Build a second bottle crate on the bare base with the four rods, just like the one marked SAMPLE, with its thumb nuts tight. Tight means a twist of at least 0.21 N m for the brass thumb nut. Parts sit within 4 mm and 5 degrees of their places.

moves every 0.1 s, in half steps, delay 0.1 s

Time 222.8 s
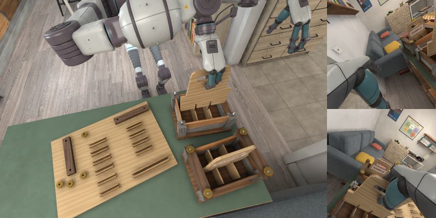C560 R531616349501600497510497401003t521544653i535566655m510568655e414578365 L616618403500600500466500594119t521514652i530370654m506370654e617628521

R500504500500502500500
R498510499501504503500
R500524500e504502500
R500538500
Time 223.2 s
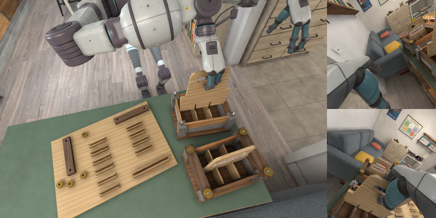C560 R530618349499600497509497400003t521544653i535566655m510568655e414579365 L616618403500600500466500594119t521514652i530370654m506370654e617628521

R500550500
R500552500
R499544502
R499530502
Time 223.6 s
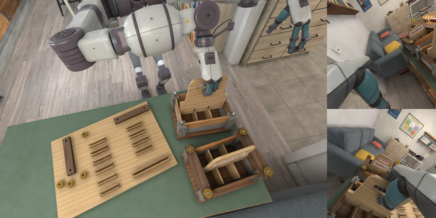C560 R530628349499600497509497400003t521544653i535566655m510568655e414583364 L616618403500600500466500594119t521514652i530370654m506370654e618628521

R499522502
R500516500e498504499
R500508500e496498500
hold
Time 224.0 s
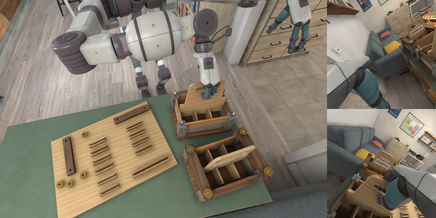C560 R530633349499600497509497400003t521544653i535566655m510568655e414586363 L616618403500600500466500594119t521514652i530370654m506370654e618628521

R500500500
hold
R500502500
R500520500
R499538497
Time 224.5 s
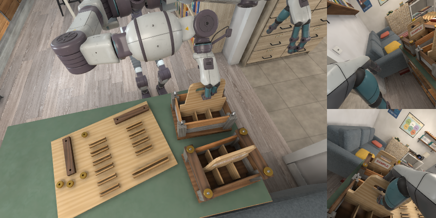C560 R530634349499600497509497400003t521544653i535566655m510568655e414586363 L616618403500600500466500594119t521514652i530370654m506370654e618628521

R499540497
R500526500
R500512500t506527490i495483493
hold
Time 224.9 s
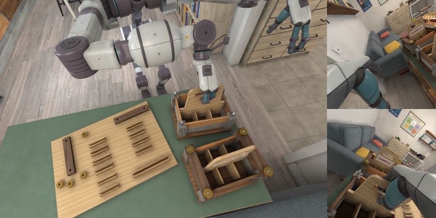C560 R530641349499600497509497400003t521544653i535566655m510568655e414591363 L616618403500600500466500594119t521514652i530370654m506370654e618628521

hold
R500500500
Rt504520494i497487495m498491496
Rt501507498i499496498m499497498
Rt500499500i500501500m501500500
R500498500m501501500
Ri500501500
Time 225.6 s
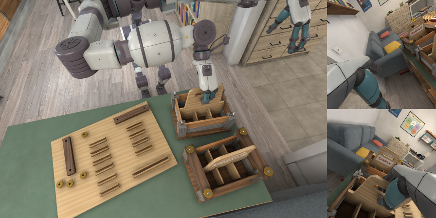C560 R530641349499600497509497400005t521542653i534567655m509569655e414591362 L616618403500600500466500594119t521514652i530370654m506370654e618628521

R500500500t500500499m500501500
Rt500498500i500503500m500503500
Rt501494499i500509499m500509499
Rt501491500i499515500m499511499
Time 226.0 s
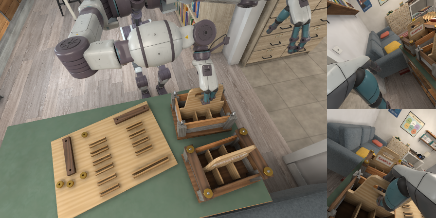C560 R530641349499600497509497400010t521540653i534569655m510571655e414591362 L616618403500600500466500594119t521514652i530370654m506370654e618628521

Rt500492500i499512500m499510500
Rt500496500
Rt500500501m500502500
hold
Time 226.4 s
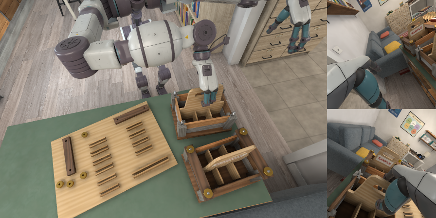C560 R530641349499600497509497400030t521532653i533582655m509582655e414591363 L616618403500600500466500594119t521514652i530370654m506370654e618628521

Rt500502500
R500492500
R500468500e498476503
R500440500e499462506
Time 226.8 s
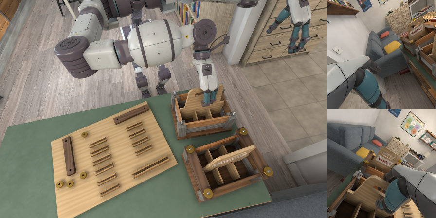C560 R530640349499600497509497400028t522534653i533582655m509582654e414591363 L616618403500600500466500594119t521514652i530370654m506370654e618628521

R500422500e499456506
R495416501t500499500i500501499m500501500e493458508
R478414501502496501500e478462506
R454416499502492501500t500498500i500502500m500502500e453460505
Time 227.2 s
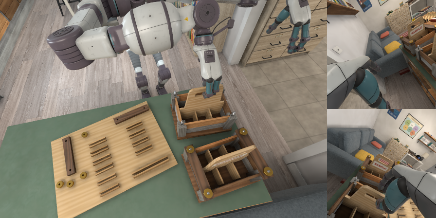C560 R530623349500600497509497400029t522534653i533583654m509583654e413582364 L616618403500600500466500594119t521514652i530370654m506370654e617628521

R419426500503488499500t500496500i500503500m500503500e416472502
R394440503501486498500t500497500e386488501
R379466502503484499500t500495500i500504500m500505500e374498506
R376498502503484502500t500498500i500502500m500502500
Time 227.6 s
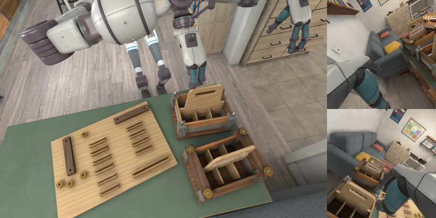C560 R511608350500600497519497402035t521530653i533586654m509586654e396576365 L616618403500600500466500594119t521514652i530370654m506370654e617628522

R382534501502486501500t500496500i500504500m500505500
R390562503503488499500t500498500i500502500m500502500e374550517
R397580503504490500500t500496500i500504500m500504500e380552523
R404588502503492502500t500498500i500502500m500501500
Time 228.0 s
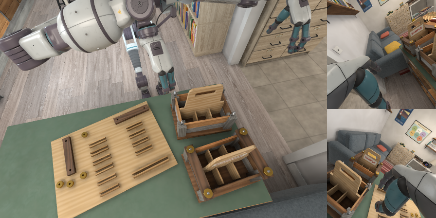C560 R486617350501600498528498404043t521527653i533589654m509590654e368583368 L616618403500600500466500594119t521514652i530370654m506370654e618629521

R411594502502492501500t500496500i500504500m500503500
R415596504502492501500t500498500i500502500
R417592503502494501500t500497500i500503500m500503500e405546544
R420588502502494501500
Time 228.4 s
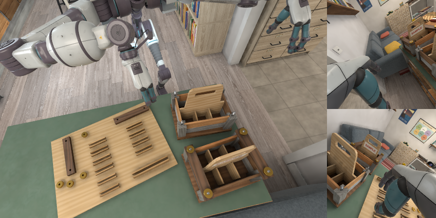C560 R467637351500600499534499406049t521523653i533593654m509593654e345596375 L616618403500600500466500594119t521514652i530370654m506370654e618628521

R423582502502494501500t500498500i500502500m500502500
R426580504503494499500t500498500
R429576503501496498500
R430572501500496500500i500501500m500501500e432524558
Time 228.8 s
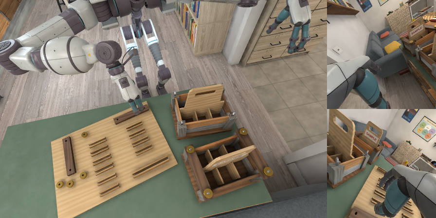C560 R450655351500600500538500408053t521521653i533595654m509595655e326605386 L616618403500600500466500594119t521514652i530370654m506370654e617628522

R435566501500496500500t501499500e436516558
R437562501500496500500
R439560502502496501500
R442556504
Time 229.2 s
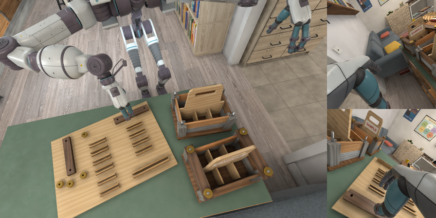C560 R436669352500600500541500409055t521520653i533596654m509596655e312610398 L616618403500600500466500594119t521514652i530370654m506370654e617628522

R452544502500498500500
R465532501
R481516501
hold
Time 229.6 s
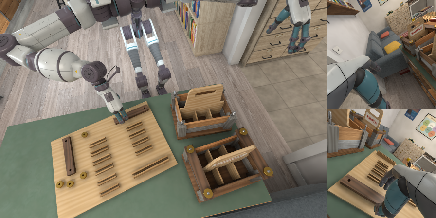C560 R426678352500600500543500410055t522520653i533596654m509596655e305612408 L616618403500600500466500594119t521514652i530370654m506370654e617628522

hold
R502506497
R503514495
R502524497501498498500
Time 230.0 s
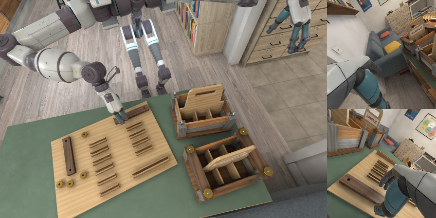C560 R427679352500600500543500410055t522520653i533596654m509596655e304613408 L616618403500600500466500594119t521514652i530370654m506370654e617628522

R500530500
R499530502
R499526502
R500516500
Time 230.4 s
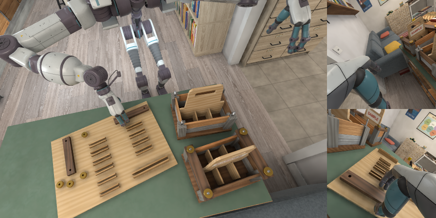C560 R427685352500600501543501410055t522520653i533596654m509596655e305614408 L616618403500600500466500594119t521514652i530370654m506370654e617628522

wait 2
Rt500502500i500499500m500499500
R502502501t500505500i500495500m500495500
hold
R500502500t500504500i500496500
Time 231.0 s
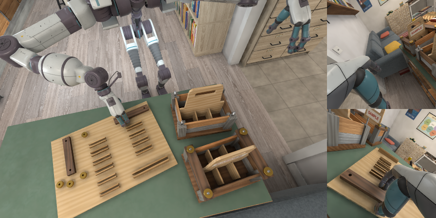C560 R427686351500600500543500410052t522522653i533595654m509594654e305615408 L616618403500600500466500594119t521514652i530370654m506370654e617628522

Rt500504500i500496500m500496500
R498500499i500496500m500496500
Rt500504500i500496500m500496500
Rt500504500i500496500m500496500
